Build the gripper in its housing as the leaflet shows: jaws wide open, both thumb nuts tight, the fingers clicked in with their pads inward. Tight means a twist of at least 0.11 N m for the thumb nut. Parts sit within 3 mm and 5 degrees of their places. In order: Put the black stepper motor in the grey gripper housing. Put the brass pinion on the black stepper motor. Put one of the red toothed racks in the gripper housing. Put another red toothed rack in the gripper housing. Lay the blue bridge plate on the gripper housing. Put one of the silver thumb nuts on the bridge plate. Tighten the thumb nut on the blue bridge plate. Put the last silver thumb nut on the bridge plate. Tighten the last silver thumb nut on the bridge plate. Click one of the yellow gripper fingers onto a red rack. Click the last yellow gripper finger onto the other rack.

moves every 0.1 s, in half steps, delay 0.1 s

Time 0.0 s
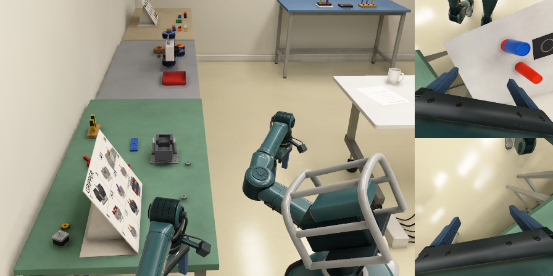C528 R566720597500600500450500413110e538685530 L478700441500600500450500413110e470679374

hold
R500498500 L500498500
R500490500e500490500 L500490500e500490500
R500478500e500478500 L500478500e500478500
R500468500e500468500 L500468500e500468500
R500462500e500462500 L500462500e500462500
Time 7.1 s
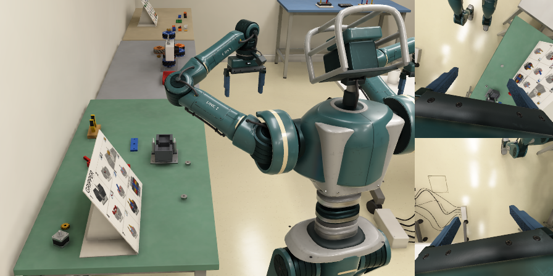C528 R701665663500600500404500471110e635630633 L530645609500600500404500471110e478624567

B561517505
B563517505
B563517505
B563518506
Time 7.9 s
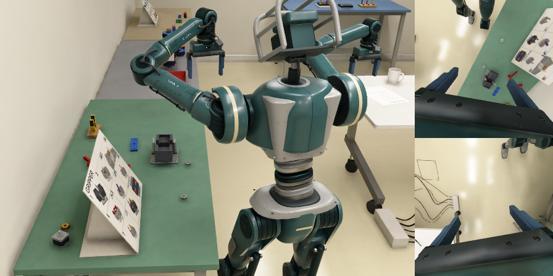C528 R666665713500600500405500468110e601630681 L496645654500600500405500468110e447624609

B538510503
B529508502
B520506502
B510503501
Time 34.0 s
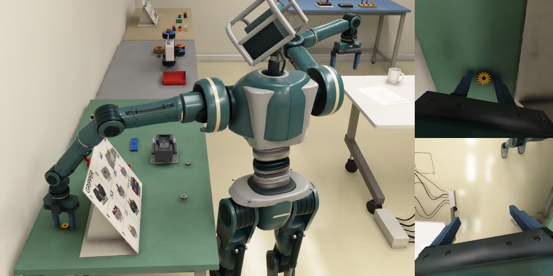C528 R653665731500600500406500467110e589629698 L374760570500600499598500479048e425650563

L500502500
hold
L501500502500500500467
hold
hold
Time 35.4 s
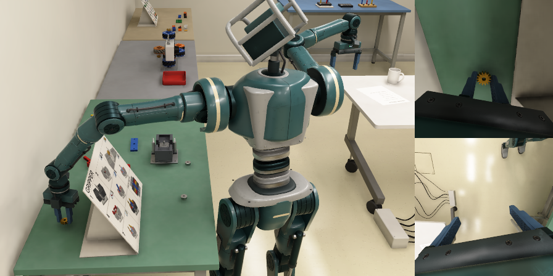C528 R653665731500600500406500467110e589629698 L374754573500600499598500479030e425647561

L490414584499520498500e508480484
L488422592500524500500
L489428600500526500500
L495430604500528500500
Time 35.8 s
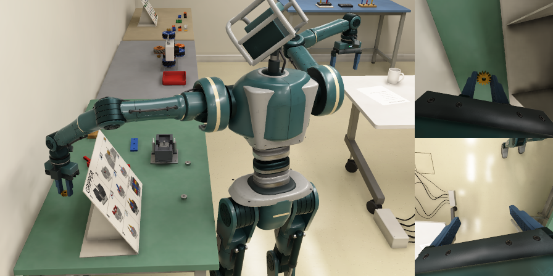C528 R653665731500600500406500467110e589629698 L372736592500600500593500463030e427642558

L500430604500526500500
L505432602502526499500
L507444605502526499500
L506456614500528500500
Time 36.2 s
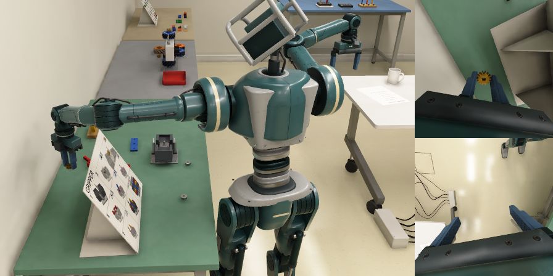C528 R653665731500600500406500467110e589629698 L372720614500600500584500445030e425645563

L510464617500528500500
L518466616500526500500
L530472613500526500500
L541480611500526500500
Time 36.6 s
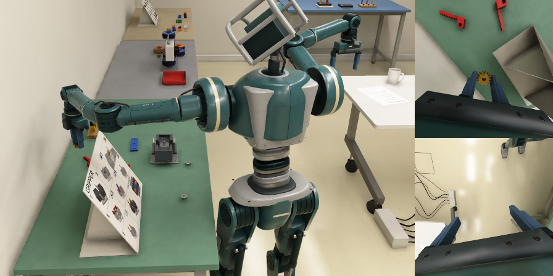C528 R653665731500600500406500467110e589629698 L376712640500600500571500430030e422654578

L558488604501526502500
L573496598501526502500
L588504587500526500500
L599512576499528498500
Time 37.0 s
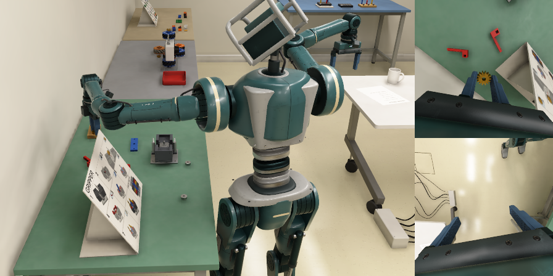C528 R653665731500600500406500467110e589629698 L389710662499600500556500417030e422659593

L604516569502528499500
L604520563502526499500
L606524562500526500500
L608526561499526498500e515516552
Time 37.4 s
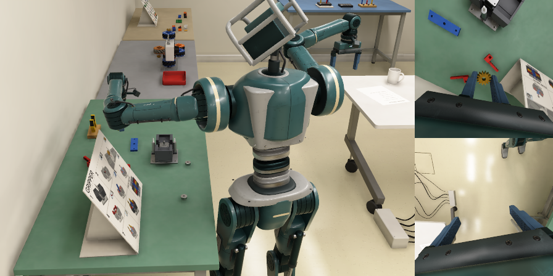C528 R653665731500600500406500467110e589629698 L412714676499600500537500407030e424663601

L610526561499526498500
L608524561500526500500
L603532561500526500500
L595540558502524499500
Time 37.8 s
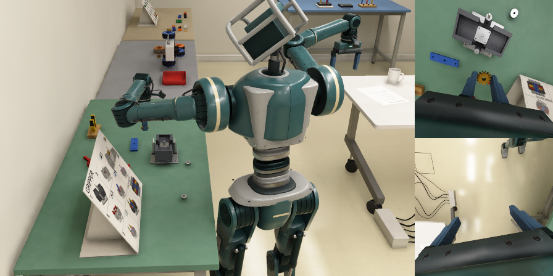C528 R653665731500600500406500467110e589629698 L436720690500600500518500402030e428667614

L579552545502518499500
L562560530500512500500
L537556515500506500500
L516544506
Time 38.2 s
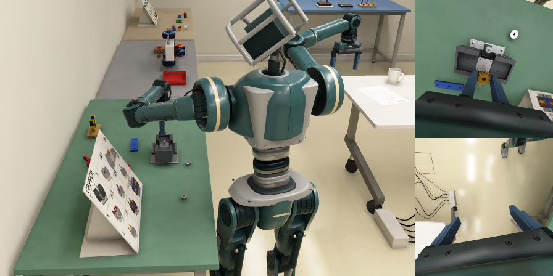C528 R653665731500600500406500467110e589629698 L452732699500600499506499400030e436673625

L502530499
L499520498
L497510499
hold
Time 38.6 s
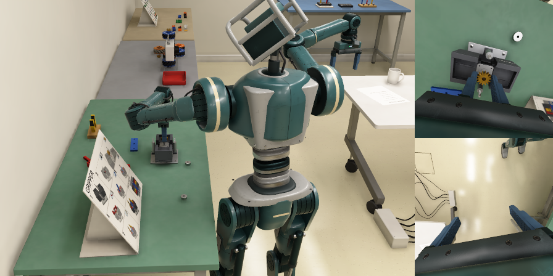C528 R653665731500600500406500467110e589629698 L453738699500600500505500400030e437676626

hold
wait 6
L499502498
L497506497
L497512497
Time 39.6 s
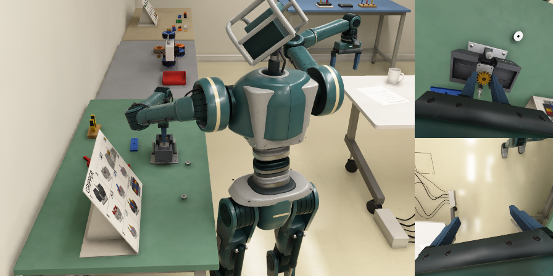C528 R653665731500600500406500467110e589629698 L453738698500600500506500400030e437676626

L498514501
hold
L500504500
hold
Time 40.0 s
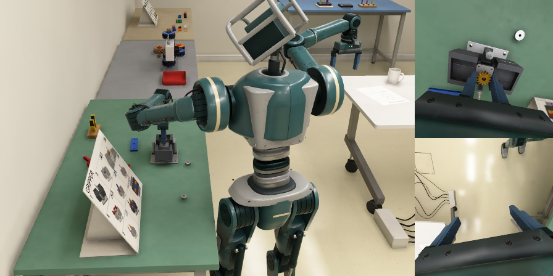C528 R653665731500600500406500467110e589629698 L452740698500600500506500400030e438677626

hold
L500506500
L499512498
L499516498
L499514498
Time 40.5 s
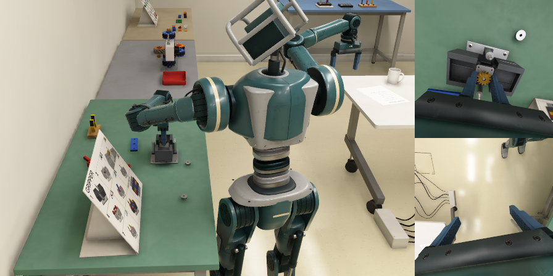C528 R653665731500600500406500467110e589629698 L452742698500600500505500400030e438677625

L500510500
L500506500
hold
hold
L500502500500500500514
